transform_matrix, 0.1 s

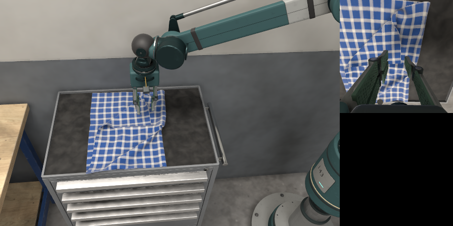R 936 -250 89, 0 0 -100, -100 0 0, 48. Camera 963 621 1014, -10 -66 -74, -99 11 4
matrix: 0.002 -1.000 -0.003 0.936 -1.000 -0.002 0.000 -0.250 0.000 0.003 -1.000 0.089; gripper: 0.048

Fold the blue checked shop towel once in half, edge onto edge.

matrix: 0.045 -0.999 -0.003 0.937 -0.999 -0.045 0.000 -0.249 0.000 0.003 -1.000 0.064; gripper: 0.051
